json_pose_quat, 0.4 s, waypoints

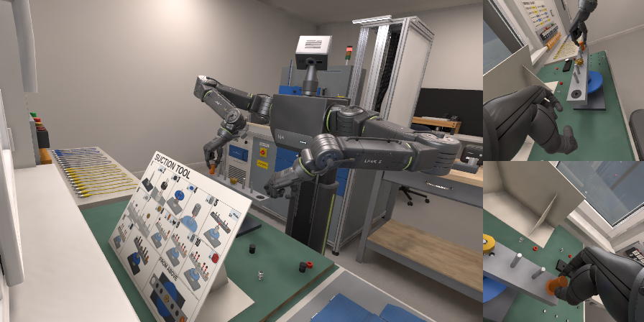R 443 -123 987, 0 1 -100, 98 -17 0, 6, tips 8 25 104, 13 51 105, 5 37 52, -8 36 47, -18 35 43. L 441 213 981, -21 -16 -96, -57 82 -1, 17, tips 14 -19 90, 14 -60 92, 5 -37 62, -8 -34 55, -18 -33 50. Base. Camera 992 625 1273, -66 -70 -27, -74 66 8
{"right": {"position": [0.443, -0.123, 0.987], "rotation": [0.001, -0.766, -0.643, -0.004], "gripper": 0.006, "thumb": [0.008, 0.025, 0.104], "index": [0.013, 0.051, 0.105], "middle": [0.005, 0.037, 0.052], "ring": [-0.008, 0.036, 0.047], "little": [-0.018, 0.035, 0.043]}, "left": {"position": [0.441, 0.213, 0.981], "rotation": [0.126, 0.298, -0.945, 0.043], "gripper": 0.017, "thumb": [0.014, -0.019, 0.090], "index": [0.014, -0.060, 0.092], "middle": [0.005, -0.037, 0.062], "ring": [-0.008, -0.034, 0.055], "little": [-0.018, -0.033, 0.050]}, "base": [0.000, 0.000, 0.000]}

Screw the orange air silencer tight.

{"right": {"position": [0.442, -0.125, 0.987], "rotation": [-0.001, -0.776, -0.631, 0.000], "gripper": 0.000, "thumb": [0.018, 0.044, 0.098], "index": [0.016, 0.034, 0.098], "middle": [0.005, 0.038, 0.052]}, "left": {"position": [0.440, 0.211, 0.982], "rotation": [0.126, 0.298, -0.945, 0.042], "thumb": [0.013, -0.019, 0.091]}}
